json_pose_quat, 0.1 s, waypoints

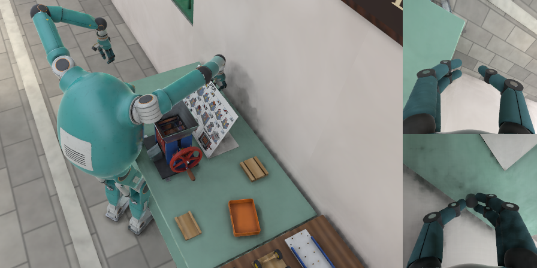R 651 -271 50, 12 3 -99, -26 97 0, 14, tips 0 -15 145, 12 18 147, -12 14 147. L 408 338 173, 0 0 -100, 17 99 0, 30, tips 0 24 145, 12 -22 146, -12 -23 146. Base. Camera -820 -940 1581, 56 29 -77, 50 -87 4
{"right": {"position": [0.651, -0.271, 0.050], "rotation": [0.061, -0.129, 0.990, 0.007], "gripper": 0.014, "thumb": [0.000, -0.015, 0.145], "index": [0.012, 0.018, 0.147], "middle": [-0.012, 0.014, 0.147]}, "left": {"position": [0.408, 0.338, 0.173], "rotation": [0.001, -0.086, -0.996, 0.001], "gripper": 0.030, "thumb": [0.000, 0.024, 0.145], "index": [0.012, -0.022, 0.146], "middle": [-0.012, -0.023, 0.146]}, "base": [0.000, 0.000, 0.000]}

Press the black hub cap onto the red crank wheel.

{"right": {"gripper": 0.001, "thumb": [0.000, -0.002, 0.140], "index": [0.012, 0.007, 0.143], "middle": [-0.012, 0.004, 0.143]}, "left": {"position": [0.407, 0.339, 0.173], "rotation": [0.002, -0.086, -0.996, 0.005], "gripper": 0.031}, "base": [-0.001, 0.000, -0.001]}
